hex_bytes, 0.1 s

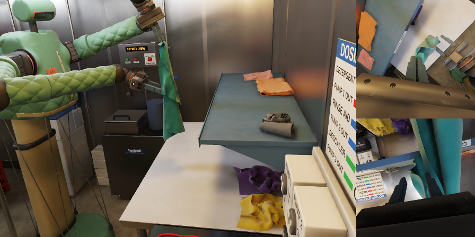R -104 311 1250, 92 35 -18, 19 1 98, 43. L -80 102 1290, 39 92 -1, -91 38 -14, 2. Base. Camera 1646, -3 34 94, 100 8 0

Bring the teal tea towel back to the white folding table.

8027FC81A8008008009BF8008057FD800800800FFF800800800
